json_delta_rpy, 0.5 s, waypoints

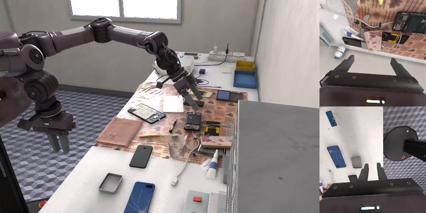R 369 -72 180, 4 3 -100, -100 -1 -4, 24. L 727 323 183, 63 -8 -77, -2 99 -12, 110. Camera 831 -590 670, -24 84 -49, 96 27 -1

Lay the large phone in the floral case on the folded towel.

{"right": {"position": {"x": 3.7, "y": -28.0, "z": 8.0}, "rotation": {"roll": -1.3, "pitch": 2.1, "yaw": -0.1}}, "left": {"position": {"x": 40.9, "y": -5.2, "z": 6.0}, "rotation": {"roll": -5.2, "pitch": -0.1, "yaw": 8.1}}}
